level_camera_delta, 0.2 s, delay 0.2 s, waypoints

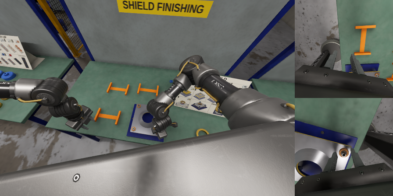R 69 699 170, -1 100 0, 34 0 -94, 42. L -329 581 190, 0 100 0, 42 0 91, 42. Base. Head -10 58. Camera 772, 0 85 53, 100 0 0

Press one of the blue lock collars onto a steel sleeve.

R513464502500501500508 L500500500500500499500 B500500500
